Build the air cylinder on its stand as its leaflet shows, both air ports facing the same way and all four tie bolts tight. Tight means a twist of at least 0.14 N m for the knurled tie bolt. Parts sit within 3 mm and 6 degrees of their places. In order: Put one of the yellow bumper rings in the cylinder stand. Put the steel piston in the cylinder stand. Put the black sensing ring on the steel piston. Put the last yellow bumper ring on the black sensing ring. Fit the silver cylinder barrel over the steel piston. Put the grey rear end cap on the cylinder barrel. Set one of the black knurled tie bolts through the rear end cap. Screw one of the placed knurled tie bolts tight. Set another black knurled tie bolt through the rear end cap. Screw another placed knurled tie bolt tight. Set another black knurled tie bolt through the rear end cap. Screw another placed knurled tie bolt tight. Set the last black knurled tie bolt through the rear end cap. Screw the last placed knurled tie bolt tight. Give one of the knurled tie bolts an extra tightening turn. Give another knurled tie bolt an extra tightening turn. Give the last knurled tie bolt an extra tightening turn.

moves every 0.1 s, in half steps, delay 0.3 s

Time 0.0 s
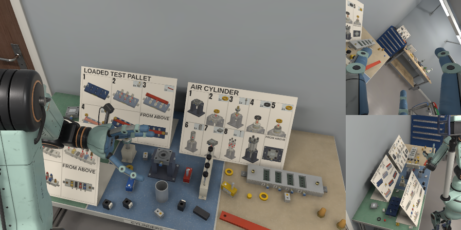C542 R480653384599508486490464407142t500418647i571541647m429541647e432579343

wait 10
B501501503
B502503511
B504506522
B507509533
B509512543
B511514553
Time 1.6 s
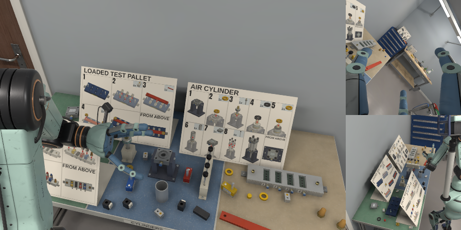C542 R479653386599508488492464407142t500418647i571541647m429541647e432579343

B512517561
B513519567
B514520572
B514521575
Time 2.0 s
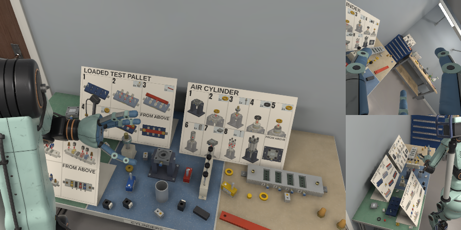C542 R470653400600508502505464407142t500418647i571541647m429541647e430579350

B515522577
B515521577
B515521577
B514520574
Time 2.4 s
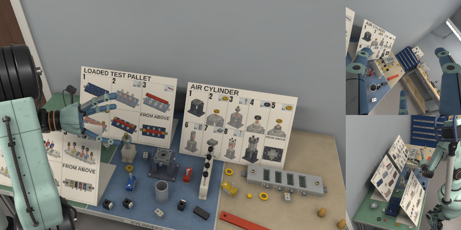C542 R453653418597508524526464410142t500418647i571541647m429541647e425579360

B513519568
B512517562
B511515555
B509513547
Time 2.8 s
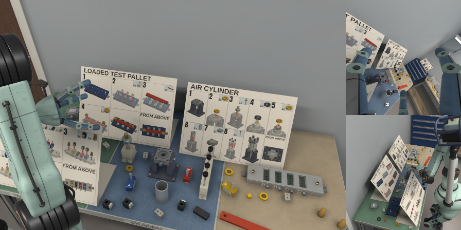C542 R431653432588508546545464419142t500418647i571541647m429541647e417579369

B507510536
B505507526
B504504516
hold
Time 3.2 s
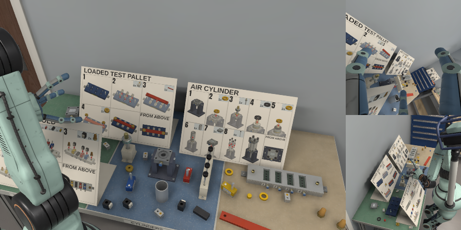C542 R414653439580508560558464427142t500418647i571541647m429541647e410579375

hold
hold
hold
hold
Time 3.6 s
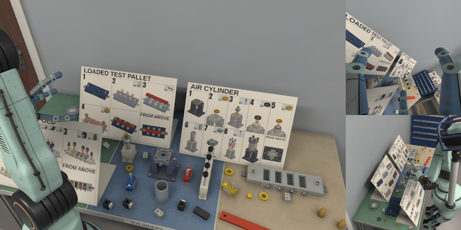C542 R410653440578508563561464429142t500418647i571541647m429541647e407579376

R500498500536504529500t500502500i498499500m502499500
R500496500572506558500t500512500i490494500m510494500
R500496500584508566500i490494500m510494500
R500496500585508564500t500510499i491495499m509495499
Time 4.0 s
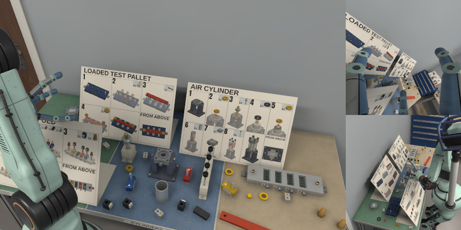C542 R410653440578508563561468428142t500418647i571541647m429541647e408579376

R500496500586508565500t500507499i491495499m509495499
R500496500588508568500t500506500i490495500m510495500
R500496500586508567500t500506500i489494500m511494500
R500496500586508567500t500506500i489494500m511494500
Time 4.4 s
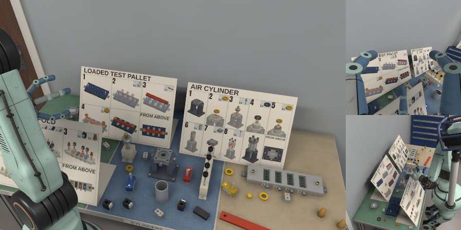C542 R410652440578508563553547429121t500431646i559534647m441534647e408579376

R500496500584508566500t500507500i490494500m510494500
R500496500586508567500t500508500i490494500m510494500
R500496500586508567500t500508500i490494496m510494496
R500496500586508567500t500509500i490494492m510494492
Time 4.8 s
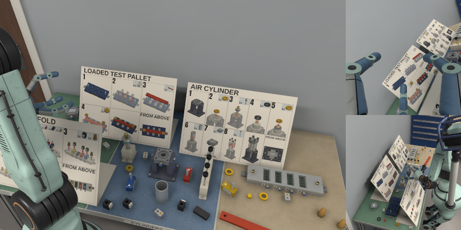C542 R410651440578508563510597476097t500439646i547527647m453527647e409579375

R500496500586508567500t500509500i488493487m512493487
R500494500586508567500t500510498i490494490m510494490
R500494500586508567500t500512493i496498494m504498494
R500496500579508562500t500512490i497498498m503498498
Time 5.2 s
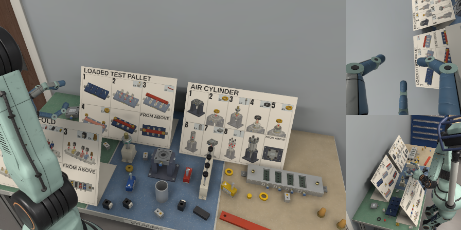C542 R410650440578508563461583539070t500449646i534520641m466520641e410578375

R505498504544512541500t500512488
R510498508507518520500t500510495i496497498m504497498
R517498511489524513500t500509500i487492493m513492493
R524500511484528513500t500497503i500500499m500500499
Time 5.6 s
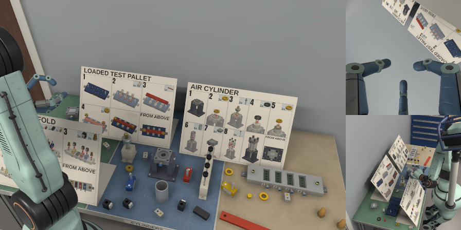C542 R410649440578509562438523575049t500464639i527515633m473515633e411578374

R530500511485530516500t500498497i503502501m497502501
R535500509487532517500t500499496
R540500509487532517500i503502502m497502502
R542500508488530519500
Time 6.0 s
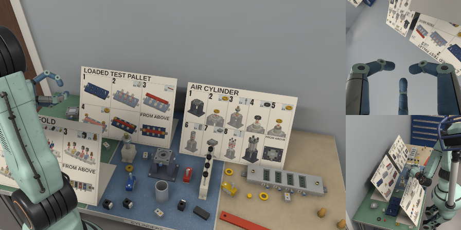C542 R414650442587522545451522584035t500470637i520511630m480511630e412578375

R545502506492530521500
R547502505493532519500
R551504507495532519500
R552504505497530520500
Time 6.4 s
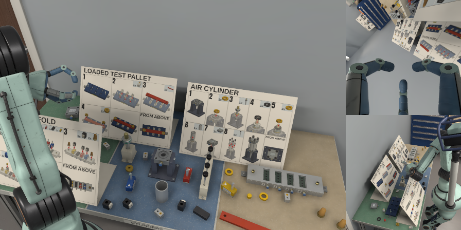C542 R423650443590537521469525592042t500471632i525514633m475514633e414578376

R555504502497532518500
R558506501499532519500
R560508499501532520500
R561508498501532520500
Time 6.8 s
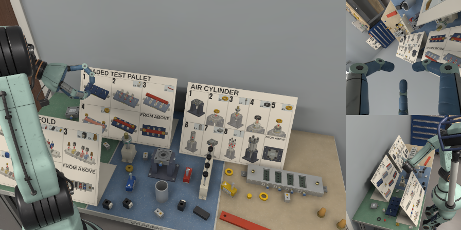C542 R435651444586551497488525596042t500471632i525514633m475514633e416579377

R563510496504532519500
R564510495506532517500
R563512492506532517500
R566512491508532518500
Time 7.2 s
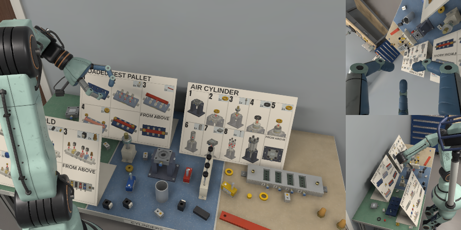C542 R448654443574563477509525596042t500471632i525514633m475514633e419579379

R568514490509532516500
R567516487509530514500
R568516485512532513500
R568516485514532514500
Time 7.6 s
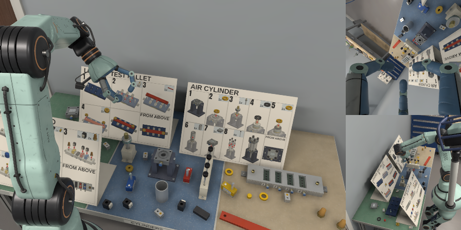C542 R462656441557574464530523593042t500471632i525514633m475514633e422580382

R567520483515532512500
R567522481514532509500
R567520481514532509500
R565522480515532510500
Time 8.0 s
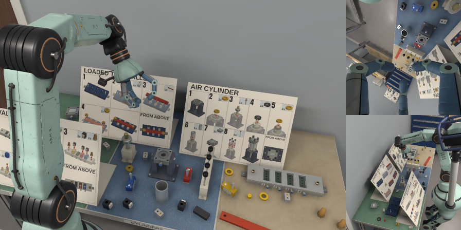C542 R477661438538583459549519585042t500471632i525514633m475514633e427581385

R566524478516532508500
R567526476517532506500
R564528477518532505500
R562528477518532503500
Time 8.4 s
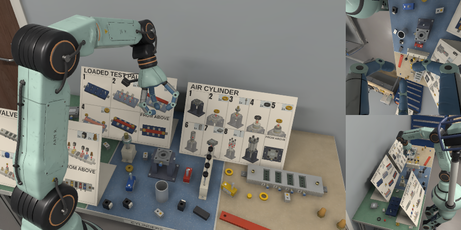C542 R491666434521590461568515572042t500471632i525514633m475514633e434583387

R561528474518532503500
R562530472519534501500
R561534474519532501500
R559534475518532498500
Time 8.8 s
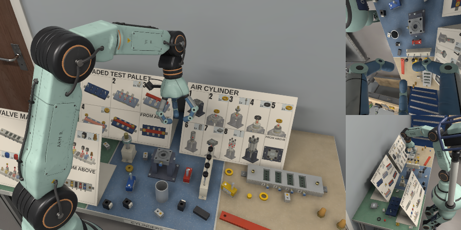C542 R505672429508595470583510554042t500471632i525514633m475514633e442585388

R559536475519532496500
R557536475519534496500
R558538473519534496500
R557540475517532494500
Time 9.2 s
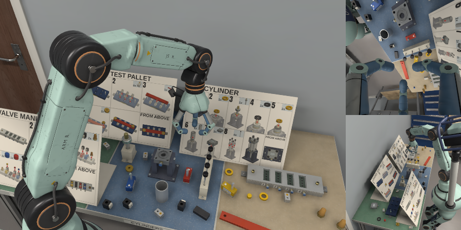C542 R519680424501598482594505532042t500471632i525514633m475514633e450588387

R555540474517532494500
R552542475518532492500
R552544475516532491500
R552544475516534491500
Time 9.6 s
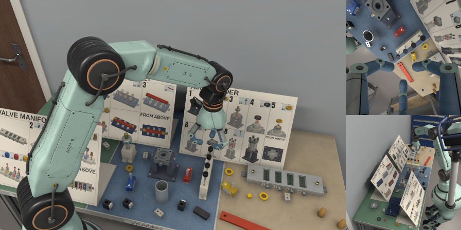C542 R531688419501600495600499508042t500471632i525514633m475514633e459590385

R552546475517534489500
R551548474515534489500
R550548476513532488500
R549550478514532486500
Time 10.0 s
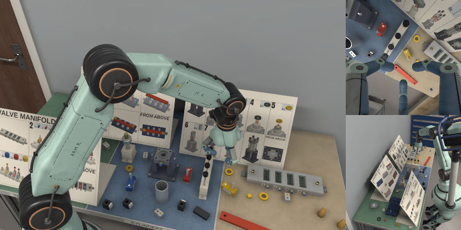C542 R543698414507599507598495481042t500471632i525514633m475514633e466594383

R549552478514534486500
R549554478511534487500
R549554478510532485500
R548556480510532485500
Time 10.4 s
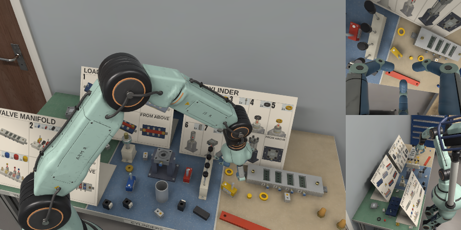C542 R555709409518597515590490457042t500471632i525514633m475514633e473598381

R548556480510534485500
R548556482510534485500
R540550485508528486500
R530540488504522489500
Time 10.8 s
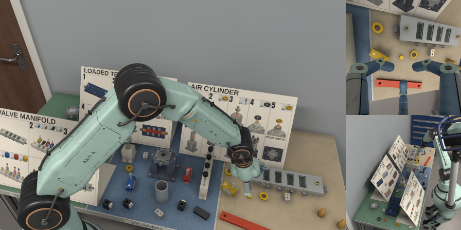C542 R566721404532593516574486434042t500471632i525514633m475514633e481604380

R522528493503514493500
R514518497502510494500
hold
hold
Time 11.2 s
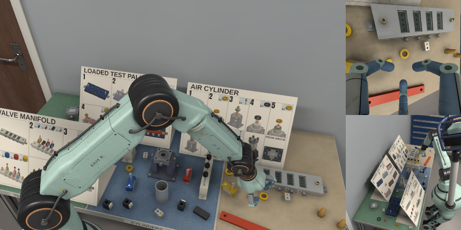C542 R575731400542590514558485420042t500471632i525514633m475514633e488612381

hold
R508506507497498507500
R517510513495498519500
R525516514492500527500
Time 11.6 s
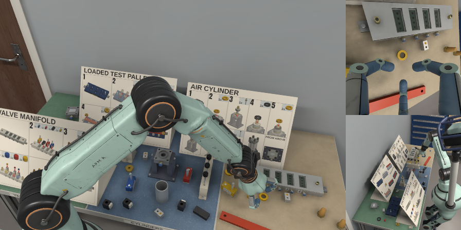C542 R576732400544589513556484418042t500471632i525514633m475514633e489614381

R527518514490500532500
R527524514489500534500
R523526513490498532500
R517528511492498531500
